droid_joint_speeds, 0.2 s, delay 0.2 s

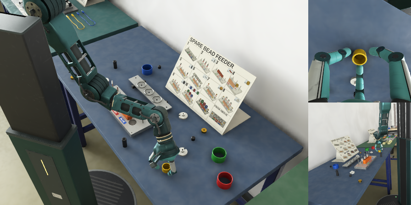R joints 94 17 68 -29 -57 -130, 3 -442 25, 1 0 -100, 70 71 0, 49, tips 0 -32 152, 30 17 152, -28 16 153. Torso joints 812. Base. Camera -705 -648 1078, 69 24 -69, 32 -95 -1

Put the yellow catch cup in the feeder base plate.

[0.00, 0.01, -0.02, 0.00, 0.01, 0.01, 0.77, 0.000, 0.013, 0.000, -0.011, -0.007, 0.000, 0.015, -0.009, 0.000, 0.000, 0.000, 0.000, 0.00]
